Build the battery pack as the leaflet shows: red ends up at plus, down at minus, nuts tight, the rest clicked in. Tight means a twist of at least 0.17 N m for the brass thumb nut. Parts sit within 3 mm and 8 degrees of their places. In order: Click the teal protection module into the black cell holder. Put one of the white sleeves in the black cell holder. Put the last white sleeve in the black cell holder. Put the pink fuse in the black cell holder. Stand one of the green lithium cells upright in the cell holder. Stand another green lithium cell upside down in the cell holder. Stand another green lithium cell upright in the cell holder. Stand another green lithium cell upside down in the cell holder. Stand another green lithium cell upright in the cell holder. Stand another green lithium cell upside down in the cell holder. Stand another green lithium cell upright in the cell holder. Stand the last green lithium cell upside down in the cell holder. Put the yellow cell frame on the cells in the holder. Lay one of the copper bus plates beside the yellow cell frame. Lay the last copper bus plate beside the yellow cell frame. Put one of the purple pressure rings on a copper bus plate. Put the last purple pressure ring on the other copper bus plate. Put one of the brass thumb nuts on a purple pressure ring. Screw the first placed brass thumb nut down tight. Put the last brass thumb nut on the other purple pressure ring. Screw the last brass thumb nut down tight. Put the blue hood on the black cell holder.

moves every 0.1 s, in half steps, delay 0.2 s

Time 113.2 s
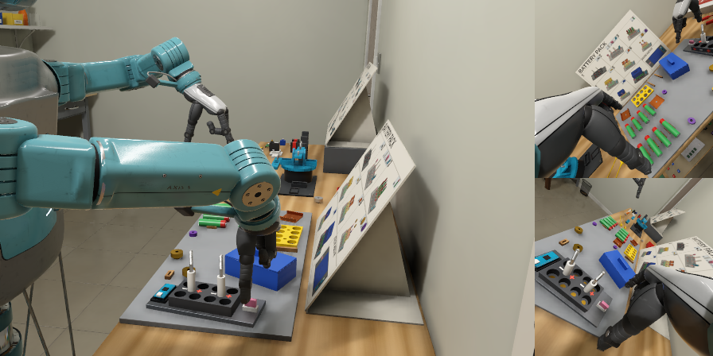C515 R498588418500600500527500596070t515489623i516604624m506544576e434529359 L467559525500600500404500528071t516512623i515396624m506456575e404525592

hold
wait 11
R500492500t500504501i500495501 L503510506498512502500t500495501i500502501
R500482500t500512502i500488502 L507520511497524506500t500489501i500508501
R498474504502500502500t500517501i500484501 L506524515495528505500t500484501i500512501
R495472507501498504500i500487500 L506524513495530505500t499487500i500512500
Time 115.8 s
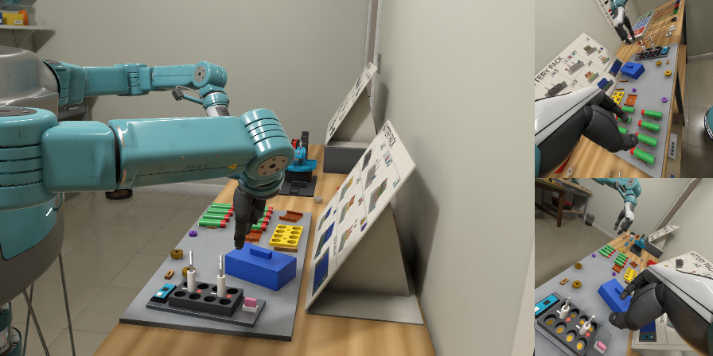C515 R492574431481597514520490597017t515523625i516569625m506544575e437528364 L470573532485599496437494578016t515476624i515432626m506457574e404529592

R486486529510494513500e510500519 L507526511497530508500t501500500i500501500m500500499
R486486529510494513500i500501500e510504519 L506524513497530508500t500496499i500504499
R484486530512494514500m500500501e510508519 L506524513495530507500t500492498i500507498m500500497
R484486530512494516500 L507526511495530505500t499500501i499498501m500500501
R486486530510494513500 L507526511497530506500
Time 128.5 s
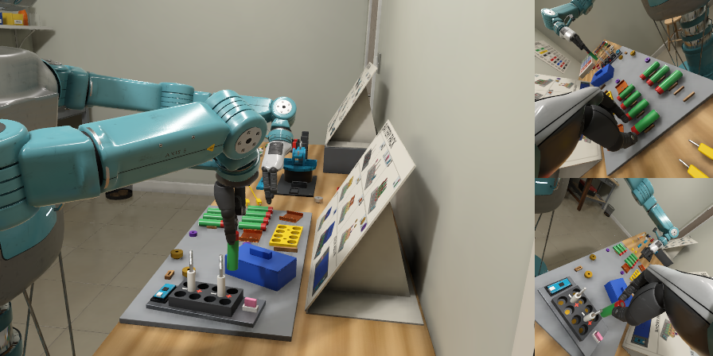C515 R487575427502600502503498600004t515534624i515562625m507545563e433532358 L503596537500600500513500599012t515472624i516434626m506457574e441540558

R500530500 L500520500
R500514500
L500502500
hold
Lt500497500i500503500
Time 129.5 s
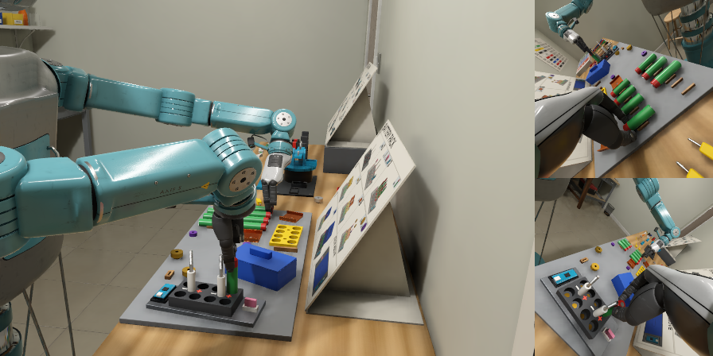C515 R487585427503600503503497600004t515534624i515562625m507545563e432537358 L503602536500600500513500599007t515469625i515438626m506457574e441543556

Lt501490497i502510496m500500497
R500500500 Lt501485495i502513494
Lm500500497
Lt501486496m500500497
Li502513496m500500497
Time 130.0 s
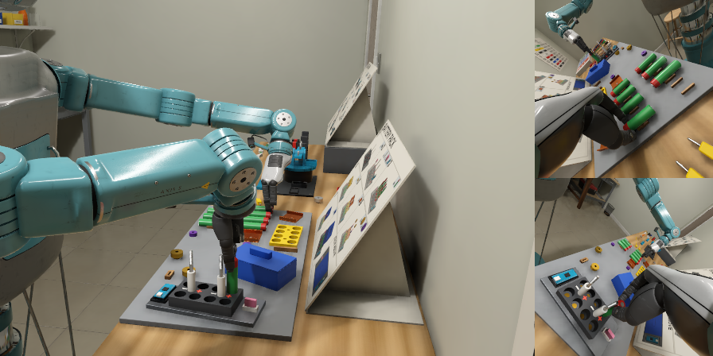C515 R487585427503600503503497600004t515534624i515562625m507545563e432537358 L503602536500600500513500599005t515468624i516440625m507456571e441543556

Lm500500497
hold
Lm500500497
hold
hold
Re500484498 Lm500500497
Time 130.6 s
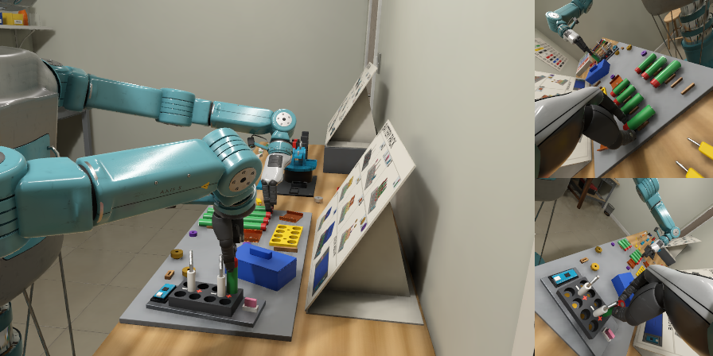C515 R487585427503600503503497600004t515534624i515562625m507545563e432537358 L503602536500600500513500599005t515468624i516440626m507456566e441543556

Re502468496
R500498500500500498500e502460496
R500500500e506460501 Lm500499499
Re502460500
Re502462502
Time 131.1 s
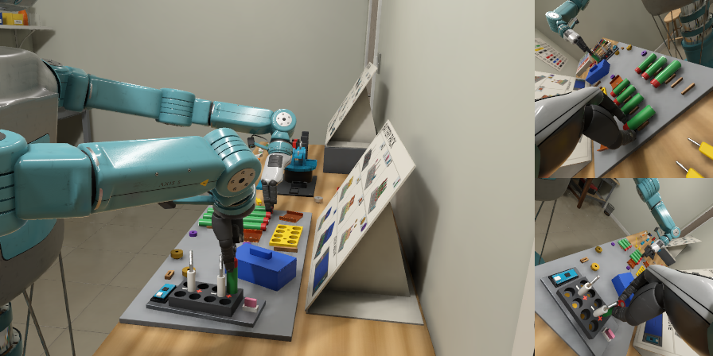C515 R487585427504600503503497600004t515534624i515562625m507545563e432532357 L503602536500600500513500599005t515468624i516440626m507456563e441543556

hold
hold
hold
R500512500 L500490500
R500522500 L500476500
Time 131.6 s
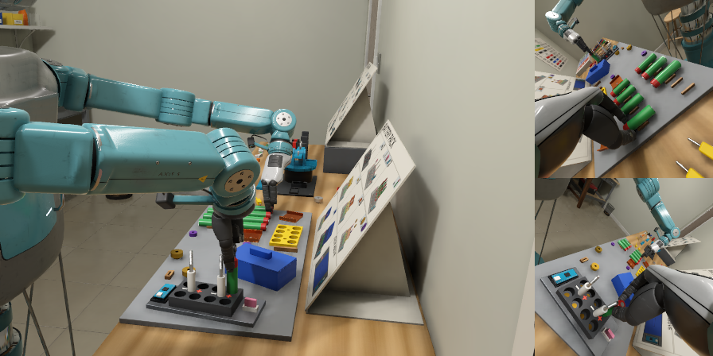C515 R487585427504600503503497600004t515534624i515562625m507545563e433525358 L503602536500600500513500599005t515468624i516440626m507455563e441543556

R500518500 L501454494500498502500
Rt501509497i501492497 L500440486497494506500
Rt500503499i500497499 L498442467496486514500e503472504
Rt500499500i500501500e502492502 L498452453496478520500
R500498500t500499500i500501500 L499462445497474524500
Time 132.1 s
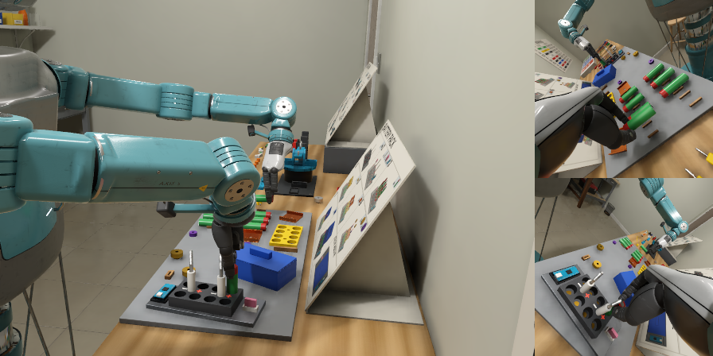C515 R487588427504600503503497600004t515534624i515562625m507545563e433527358 L503592534497600499510501600005t515468624i516440626m507455563e441540558

R500496500t500498500i500502500 L497468443495472524500
Rt500498500i500502500 L497472443495472524500
R500494500t500498500i500502500 L497472445495474524500
R500476500t500495500i500503500m500499503 L499472445495474524500
R500452500t500495500i500501500m500499506 L499476445495474522500
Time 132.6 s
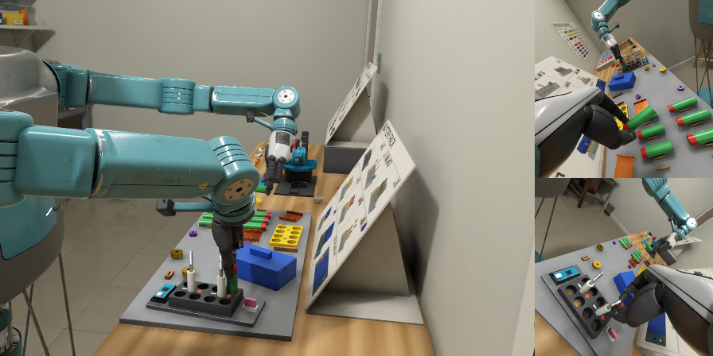C515 R487588427504600503503497600009t515531624i515565625m507545563e433526358 L501583519478597493486504599005t515468624i516440626m507455563e442536556

R499426508502502498500i500501500 L497476445495472522500
R498414518507504493500 L497478445495472524500
R495430538514508486500m500500502e489470489 L497478447495474524500
R493454556519514480500m500500502e488478486 L496480449495476522500
R492474565523516477500m500500502e489488489 L498488469498484514500
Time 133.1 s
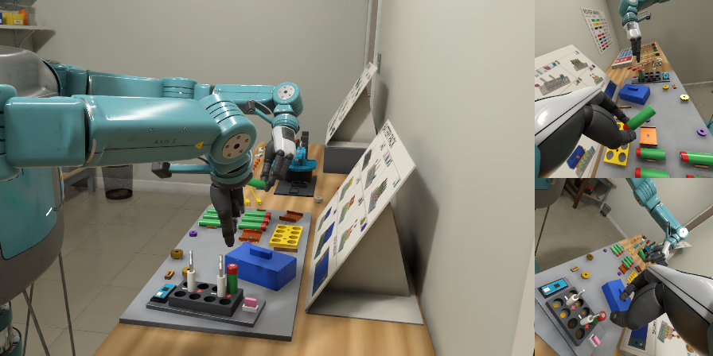C515 R487572430508599507505493600014t515526624i515567625m507544569e432520357 L500576505461590482462502592005t515468624i516440626m507455563e444536553

R489482567523516477500m500500502 L500494488
R489488567523516475500m500500502
R492492563523514475500m500500502
R493496552521510480500m500500502e504456517 L500502502
R491498537514506488500m499500502e506466519
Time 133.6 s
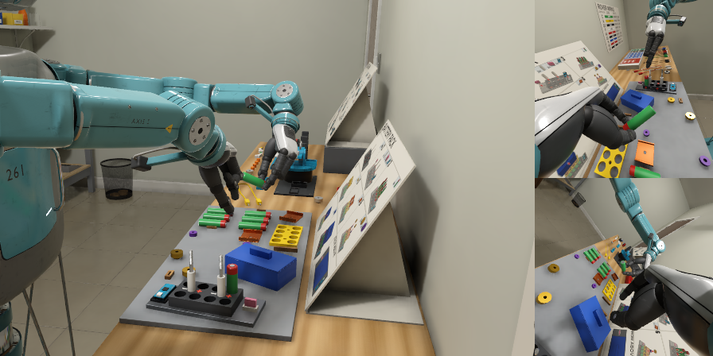C515 R486566447530593522515472595014t515526624i515568625m507544572e430515355 L500574499456586477453500588005t515468624i516440626m507455563e444535552

R492498529511506491500e507506507 Le500494502
R494500528509506491500m500500501e508550497
R496500528511506489500
R496502544516510484500
R497500558521514478500
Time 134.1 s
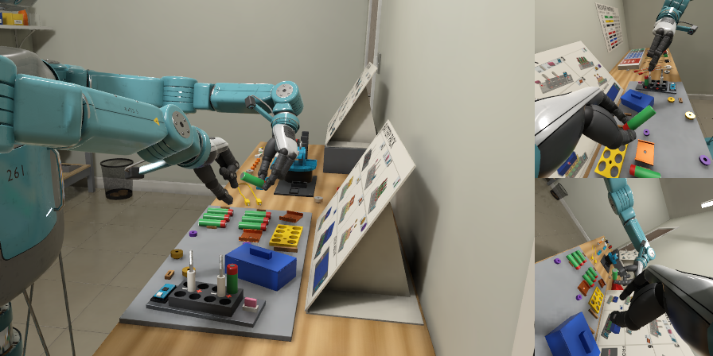C515 R484565457542586531517460590014t515526624i515568625m506543574e431514357 L499574499456587477453500588005t515468624i516440626m507455563e444535553

R496500566523518475500
R493500568524518473500 Lt502487496
R491502567524516473500
R493502568525516475500
R493504570525516475500e471618583
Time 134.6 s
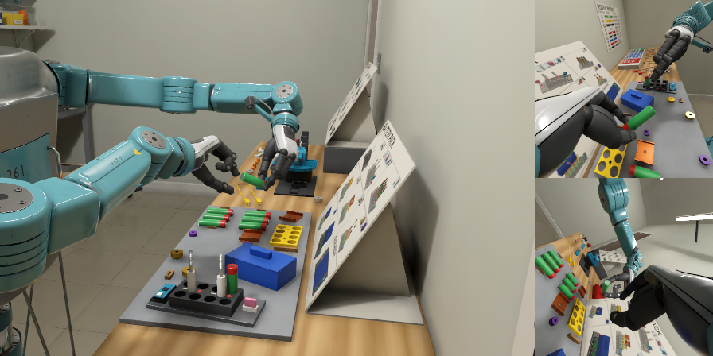C515 R483564473561569538518441578014t515526624i515568625m507543574e433548363 L499574499456587477453500588005t515468624i516440626m507455563e444535553

R492506565521516474500
R495504542512510483500
R498502516505504493500
hold
hold
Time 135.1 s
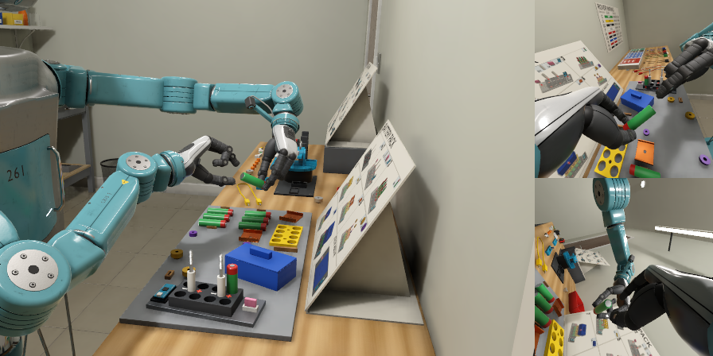C515 R483564487576551541515426565014t515526624i515568625m507543574e426574382 L499574499456587477453500588005t515468624i516440626m507455563e444535553

hold
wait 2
R506506513500502498500
R513514528501502494500
R517518528501502494500
R518516520
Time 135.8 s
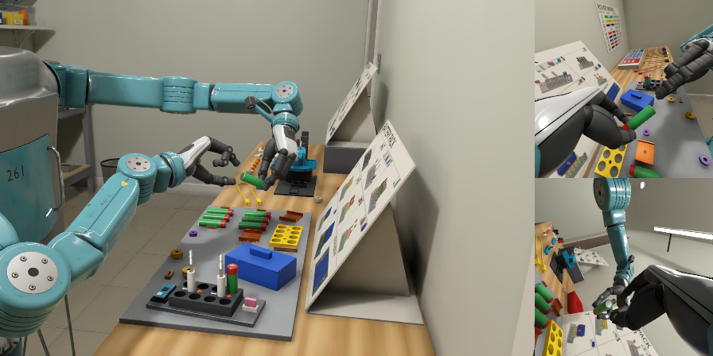C515 R483565488577549540514425565014t515526624i515568625m507543574e426576384 L499574499456587477453500588005t515468624i516440626m507455563e444535553

R517512512
R515510510
hold
hold
R500500500
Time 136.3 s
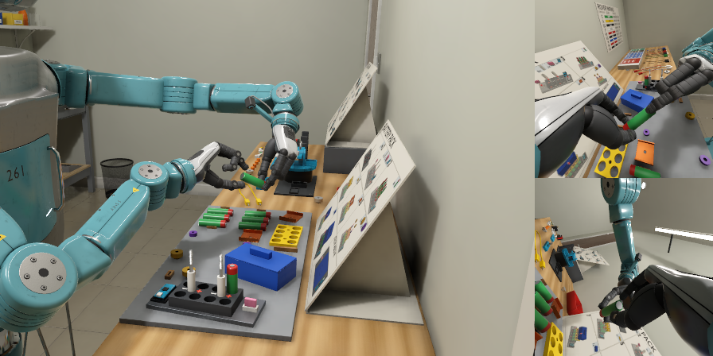C515 R487569493579547540513425564014t515526624i515568625m507543574e425578390 L499574499456587477453500588005t515468624i516440626m507455563e444535553

Rt500504500i500497500
hold
Rt500504500i500497500
Rt500504500i500496500
hold
Rt500504500i500496500
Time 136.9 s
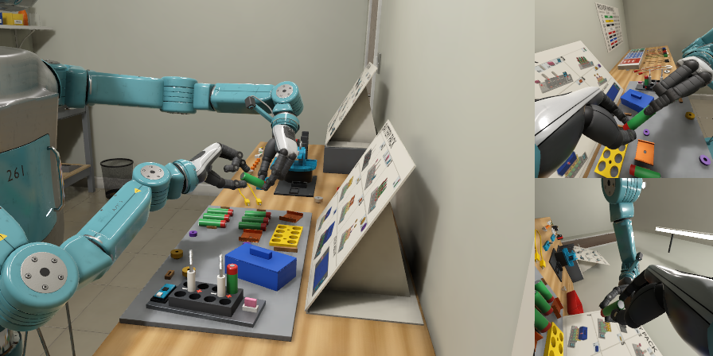C515 R488569493579547540513425564009t515530624i515565625m507543574e425578390 L500574499456587477453500588005t515468624i516440626m507455563e444535553

Rt500501500i500499500
Rt501505499i501495499m500500499
Rt501510497i502491497m500500497
Rt501512496i502488496
Rm500500497
Rt501513496i501488496m500500497
Rm500500497 Lt501493498i501507498
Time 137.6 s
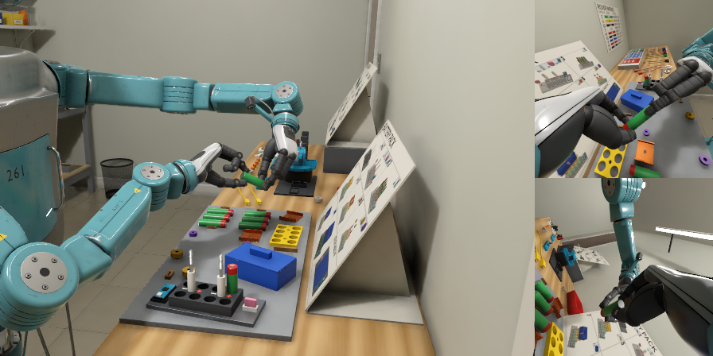C515 R488569493579547540513425564004t515533624i516561625m507544571e425578390 L499574499456587477453500588005t515468624i516440626m507455563e444535553

Rm500500497 L502498500t500501500i500501500
Li500499500
Rm500500497 L502496500t500501500i500498500
Lt500501500i500498500
Rm500500497 Lt500502500i499497500
L507486507500500498500t500504500i499497500
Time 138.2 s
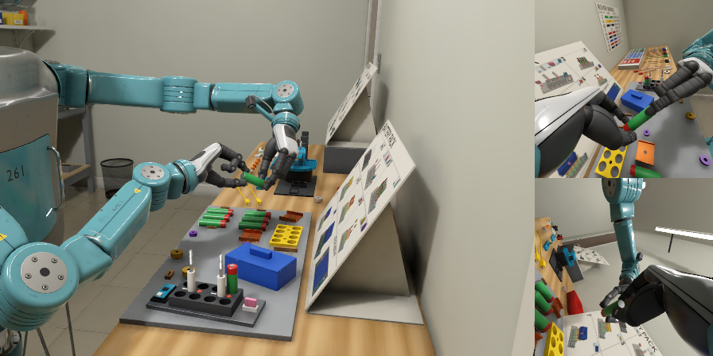C515 R488569493579547540513425564004t515533624i515561625m507544566e425578390 L500574499456587477453500588008t515470624i515438626m507455563e444535552

L518464516501502496500t500503500
R500498486499502506500m500501499 L521462529501510492500t500501500i500498500m500501505
R499498462496506518500 L511484540502520484500m500501504
R495498441491508527500 L498510544505526478500m499501507
R495496429488506533500e529438431 L492526545505526476500i500500499
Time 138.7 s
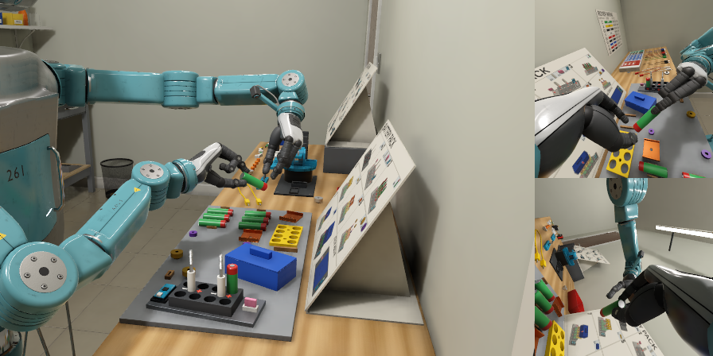C515 R488569491577550539516425565004t515533624i515561625m507544563e425578390 L503568504459589479457502590013t515473624i515434626m507456565e446531550

R495496425487506537500e525430431 L489534543505526476500m500499504
R496498423485508536500e518432436 L485538540505528478500m500499503
R494498423485508536500e512436441 L483540540505528478500m500500502
R496498423487508537500e507438444 L483544540505528476500m500500502
R498498423487508537500 L481544540503526476500m500500502
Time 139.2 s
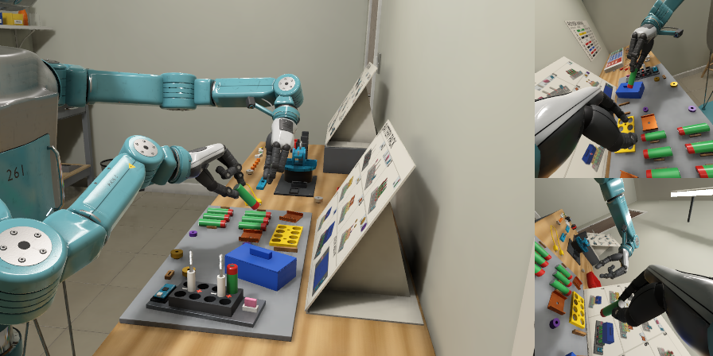C515 R486569472561575527541441570005t515533624i515561625m507545563e431564373 L501576515474596491481504598013t515473624i515434625m506456572e443533555

R496498423487508537500 L481546540503526478500m500500502
R496498423487508537500 L479548540505526478500
R498500423487508539500 L479550538505526476500
R498500423485508538500 L484538530502522482500e476508527
R497500425485508536500 L492518515501512492500
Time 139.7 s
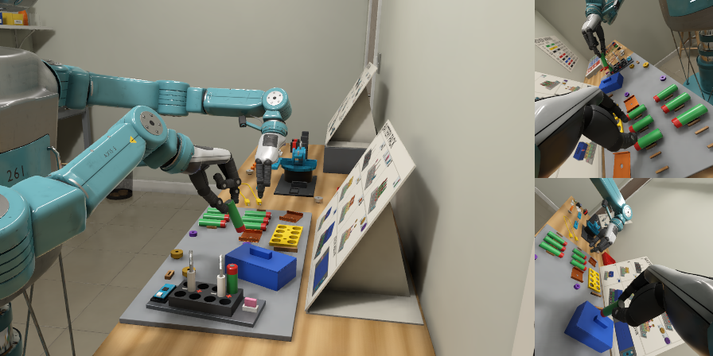C515 R484570451535593514561466572005t515533624i515561625m507545563e430549360 L497588526494600499506502600013t515473624i515434625m506456574e437538564

R497500425487508537500 L498504504
R497500425487508537500
R497500441491506527500
R498500471494504513500
hold
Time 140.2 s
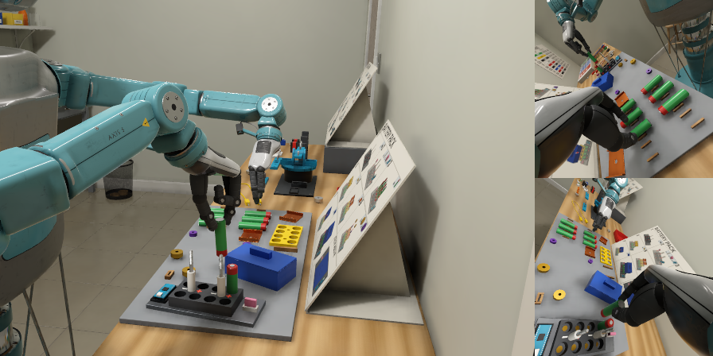C515 R482570431504600501572496569005t515533624i515561625m507545563e427539352 L495592529500600500514500599013t515473624i515434625m506456574e434539568

hold
hold
hold
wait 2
R500522500502500502500 L482520496
R500544500504500502500 L465540493500498498500
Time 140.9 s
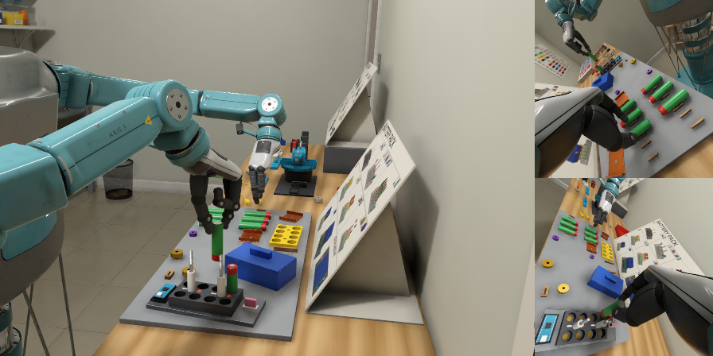C515 R481570429500600500573500568005t515533624i515561625m507545563e427538352 L495592529500600500514500599013t515473624i515434625m506456574e434539568

R500558500 L468544496
R500558500 L484534498
R500546498 L494526499
R500530498e496506498 L498520500
R500514500500500500500 L500512500
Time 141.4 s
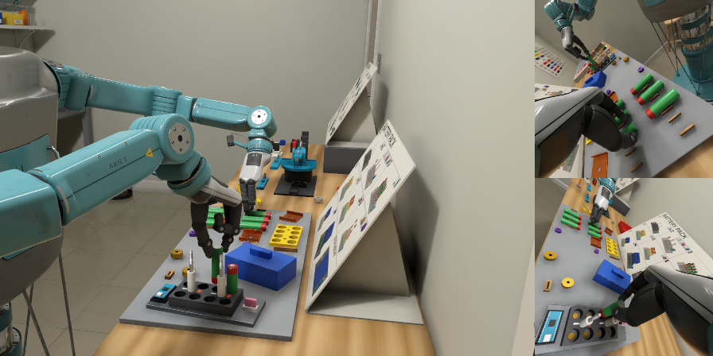C515 R481582429499600501573500568005t515533624i515561625m507545563e425543351 L490600528501600500513500599013t515473624i515434625m506456574e430543572

hold
hold
Lt500497500i500501500
Lt500495500i500503500
hold
Lt500495500i500503501
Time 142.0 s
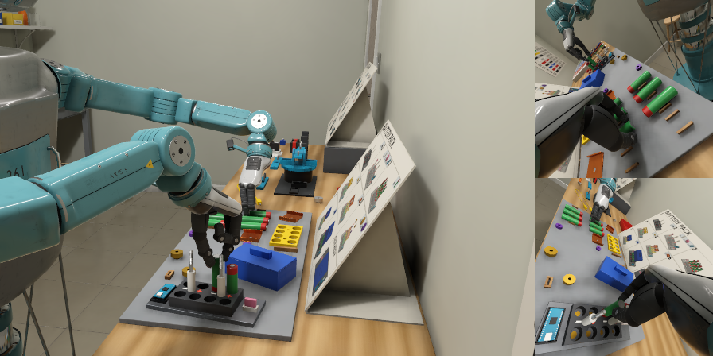C515 R481585429499600501573500568005t515533624i515561625m507545563e425544351 L490602528501600500513500599011t515472624i515435625m506456574e430544572

Lt500495500i500503501
Lt500494500i500505500
Lt500499500
Lt500494498i501506498m500500499
Lt501489496i502511496m500500497
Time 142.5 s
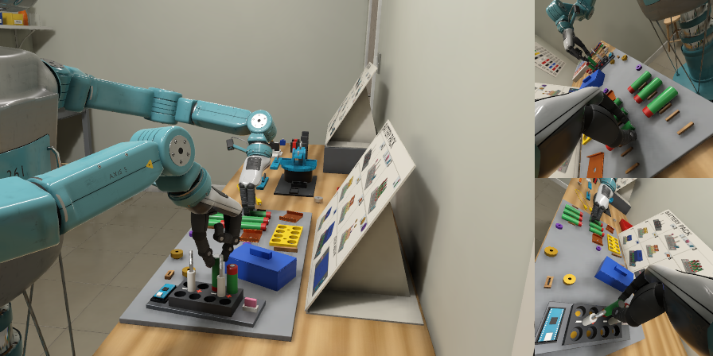C515 R481585429499600501573500568005t515533624i515561625m507545563e425544351 L490602528501600500513500599006t515469625i515438626m506456574e430544572

Lt501485495i502514495
Lm500500497
Lm500500497
Lm500500497
Lm500500497
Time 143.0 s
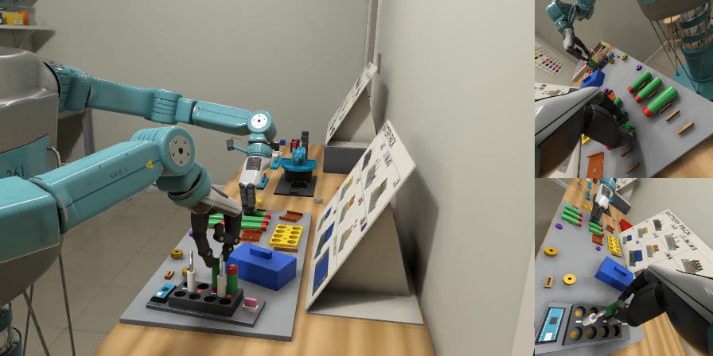C515 R481585429499600501573500568005t515533624i515561625m507545563e425544351 L490602528501600500513500599004t515468624i516440625m506456571e430544572

hold
Lm500500497
hold
Lm500500497
R500506500 L500494500
R500518500 L500482500m500499497
R500522500 L499462496
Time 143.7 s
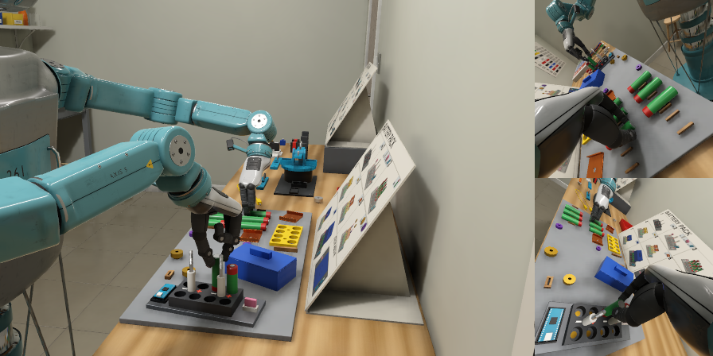C515 R481585429499600501573500568005t515533624i515561625m507545563e425544351 L490602528501600500513500599005t515468624i516440625m507456566e430544572

L498440488499502496500
Rt501506498i501494498 L494430469496506487500e492472515
R500498500t500499500i500499500 L487440442493512479500e486478518
R500498500i500501500 L482456421489514472500e486490516
R500498500t500499500i500502500 L481470415488514468500
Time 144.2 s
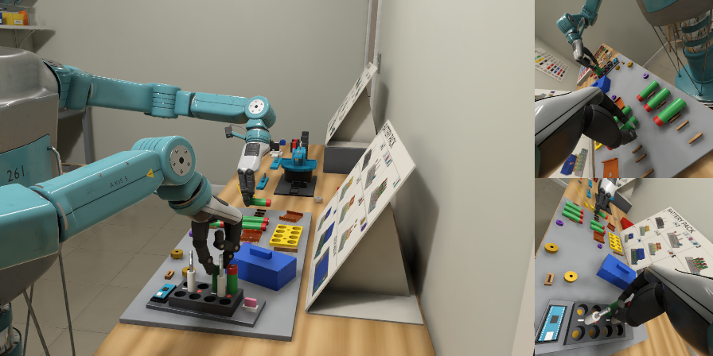C515 R481588429499600501573500568005t515533624i515561625m507545563e424545351 L489591525504600499514501599005t515468624i516440625m507455563e429540574

R500496500t500499500i500502500 L481476415488516468500
Rt500498500i500502500 L479482415488516468500
R502486502502498502500t500497500i500503500 L481484415488516468500
R503464504503498504500t500496500m500499503 L483486415486516468500
R508450515507496511500i500502500m500500506 L481490415486516468500e507510489
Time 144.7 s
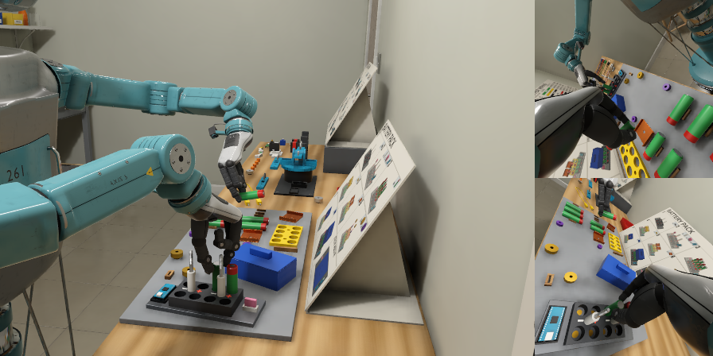C515 R481587429499600501573500568009t515530624i515564625m507545563e425545351 L485583503530594488528504596005t515468624i516440625m507455563e426540576

R519450529514492520500m500500506 L481492415488516468500
R525454537521488525500t501499500i500501500m499501504 L482494417488516468500
R527460542525486527500m499501503 L482496417488516468500
R525464541525486527500m500500502 L482496417488516468500
R525468541523486527500t500499500m500500502 L482496419488514468500
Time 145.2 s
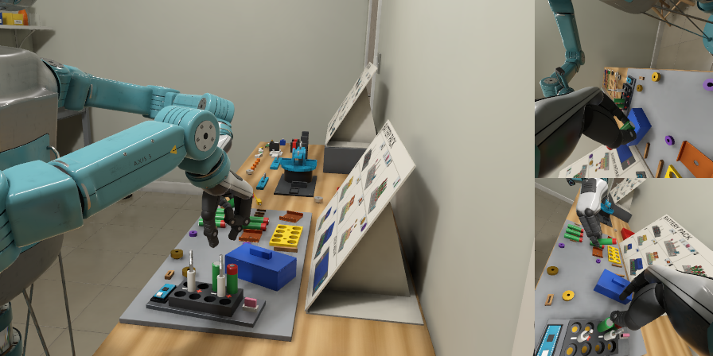C515 R484576435486598511569502573014t515527624i515567625m507544569e430542357 L482580480553580472543503590005t515468624i516440625m507455563e429544573

R525472541523488527500m500500502 L485498440491512477500
R525474541523488529500 L494498471
R527474542523488529500m500500502
R527474542523486527500
R520480533518490520500m500499501
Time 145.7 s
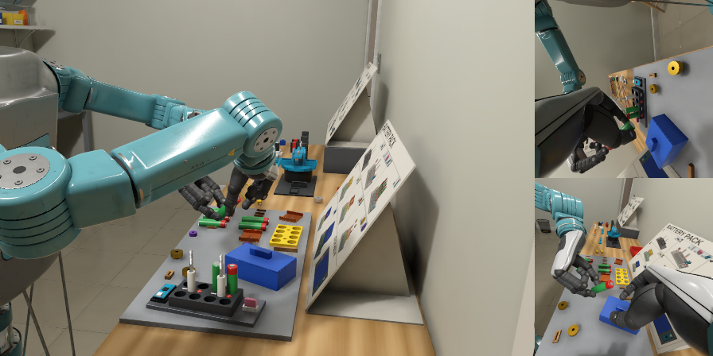C515 R490568446459587527559502581015t515526624i515568625m506545572e439541372 L479578463565564460553500585005t515468624i516440625m507455563e432549567

R510492517m500499501
R501500504502500502500
R500500498
hold
hold
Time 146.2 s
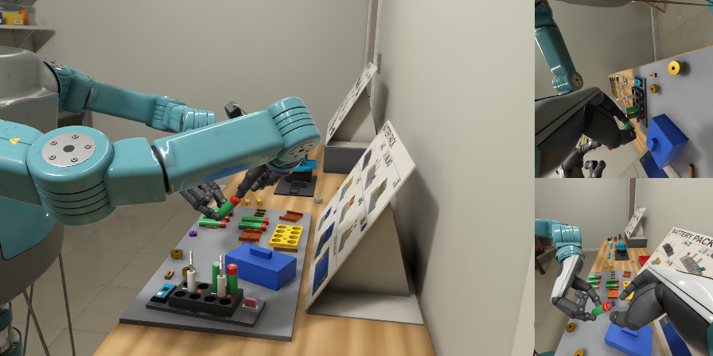C515 R493563453445576534553500585015t515526624i515568625m506544574e444539387 L479578463565564460553500585005t515468624i516440625m507455563e432549566

hold
hold
R489510509502502498500
R478518517504506497500
R475520519504506497500
R480516514
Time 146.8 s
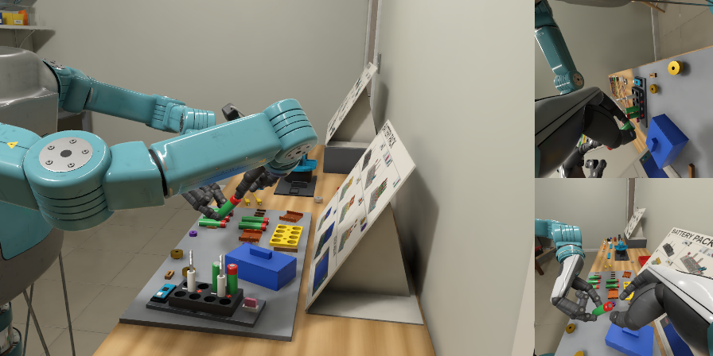C515 R492564454446576535554499584015t515526624i515568625m506543574e444540386 L479578463565564460553500585005t515468624i516440625m507455563e432549567

R485516510502500498500
R489514509
R493508505
hold
hold
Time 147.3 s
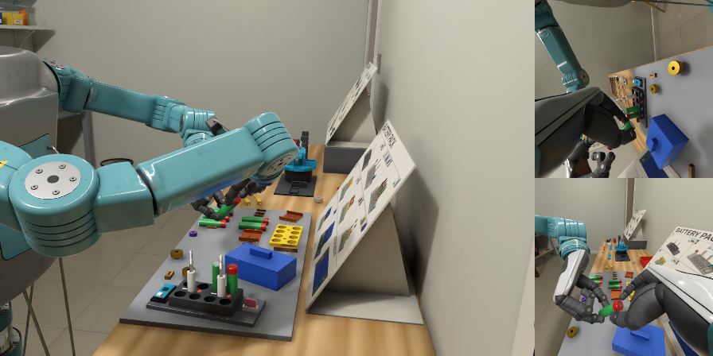C515 R487568458448577538555496583015t515526624i515568625m506543574e441546381 L479578463565564460553500585005t515468624i516440625m507455563e432549567

Rt500502500i500498500
Rt500504500i500496500
Rt500504500
Rt500504500i500496500
Rt500504500i500496500
Ri500496500
Rt500504500
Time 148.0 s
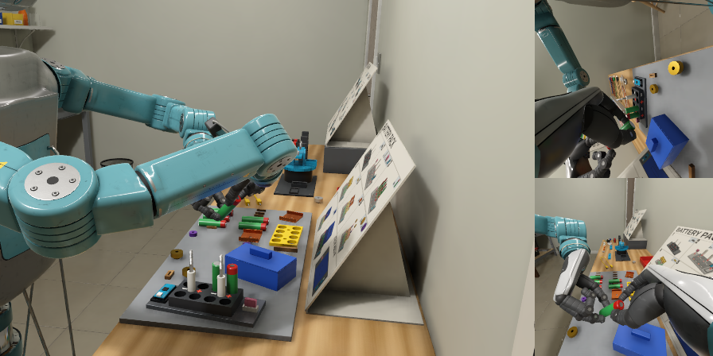C515 R487569458448577538555496583009t515530624i516564625m506543574e441547381 L479578463565564460553500585005t515468624i516440625m507455563e432549567

Rt500502499i500497499
Rt500507498i501492498m500500498
Rt501511496i502488496m500500497
Rt501512496i502488496m500500497
Rt501512497i502487496m500500497
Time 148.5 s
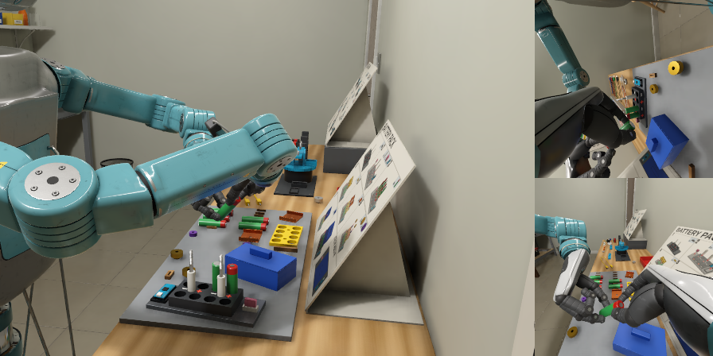C515 R487569458448577538555496583005t515532624i515562625m506543574e441547381 L479578463565564460553500585005t515467624i516440625m507455563e432549567

Rm500500497 Lt502489497i502510497
Ri502488496m500500497 Lt501496499i501503499
Rt501513496m500500497 Lt500501500i500499500
L498498502
Rm500500497 Lt500502500i500499500
Lt500502500i500498500
Rm500500497 L498498504
L483486520502498502500t500503500i499497500m500500501
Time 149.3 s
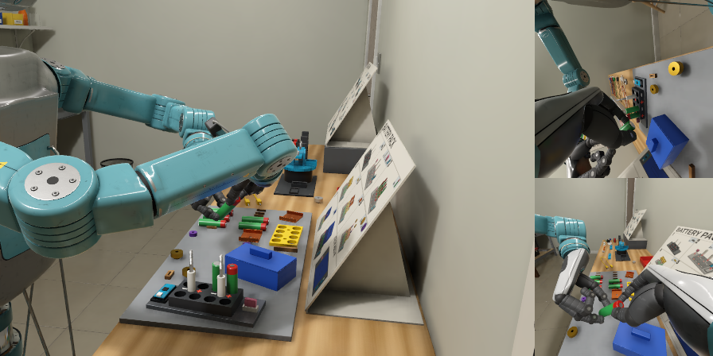C515 R487569458448577538555496583004t515533624i516561625m507544567e441547381 L478578463565564460553500585008t515469625i516438626m507455563e432549567

R498500498498500498500 L471478541503494506500m500500502e477474537
R492500487495492489500t501512496m500501498 L476490563504488515500m500501507e468472546
R487500474492484481500 L488510577507482521500m500501504
R484500466491480477500e494488471 L498524582509478525500m500501507
R482498465489480474500 L502528583511478528500m499500505
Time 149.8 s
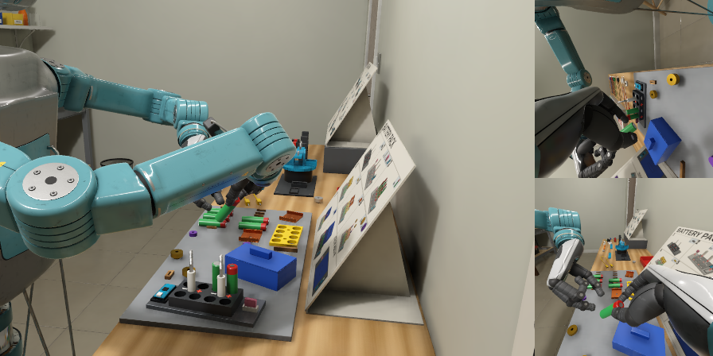C515 R487569456450579536553495584004t515533624i516561625m507544563e441546380 L474575471564568464549501587013t515473625i515434626m507455565e428545573

R480498465489480474500 L504530583511480528500m499500505
R480500465491480475500 L508530582509480527500
R480500465491478475500 L510532582509478525500m500500502
R480500465489478474500 L508532580511478526500
R480500465489480474500 L508532578511480526500
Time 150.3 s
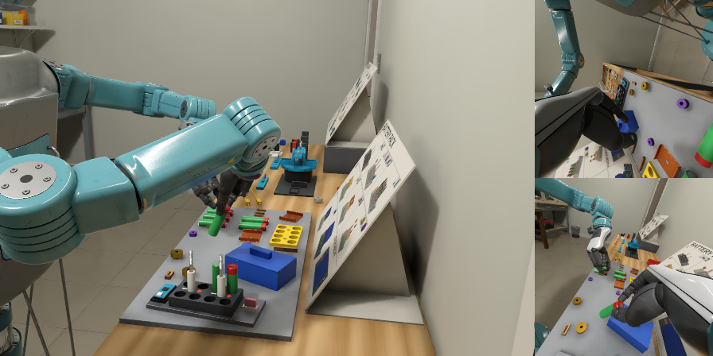C515 R483569447465591521536493593005t515533624i516561625m507545562e438544372 L474583494551584481531503595013t515473624i515434626m506457573e418541583

R480500465491480475500 L509530572509482523500
R480502465491480475500 L506520545506488515500
R480502465489480474500
R480502465489478476500
R482500467491480479500
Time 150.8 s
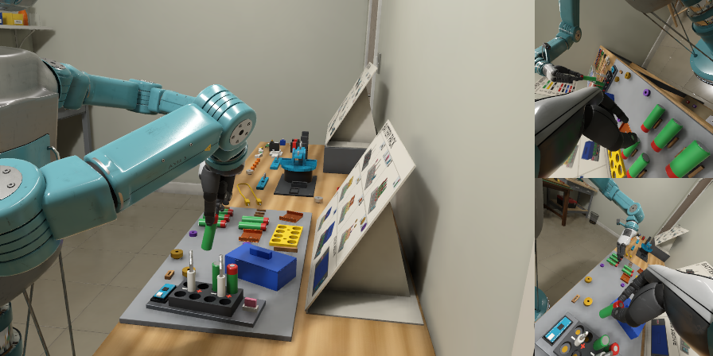C515 R478570437485599508517495598005t515533624i516561625m507545562e434543363 L475591512535594495515500599013t515473624i515434626m506457574e413540586

R488500480494488485500
hold
L500500500
R500500500
hold
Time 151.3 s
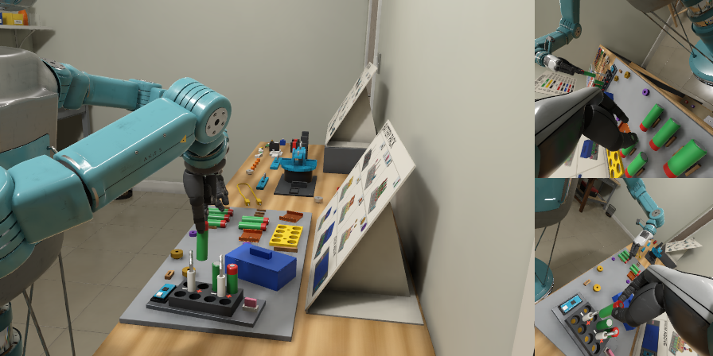C515 R475570431500600500504500600005t515533624i516561625m507545562e431543358 L475591512534594495514500599013t515473624i515434626m506457574e413540586

hold
hold
R498522500504500497500 L495526495500498500500
R496542499507500493500e480520483 L489548493
R496556499e482524486 L493550493500498502500
R500556500502500498500 L502538496e507508495
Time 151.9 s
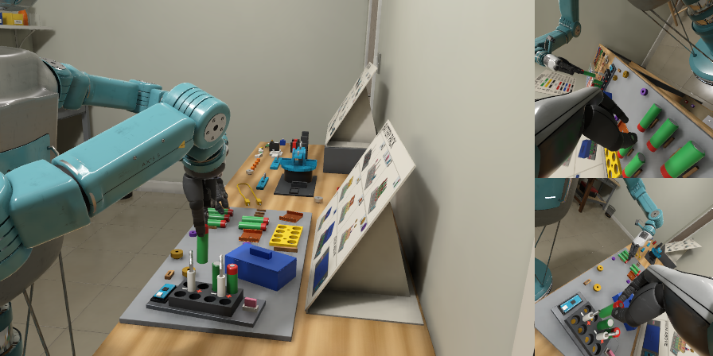C515 R475573431502600502503498600005t515533624i516561625m507545562e430544357 L475594512534594496514500599013t515473624i515434626m506457574e413541586

R500548500 L506528499
R500530500 L506518499
R500514500
hold
hold
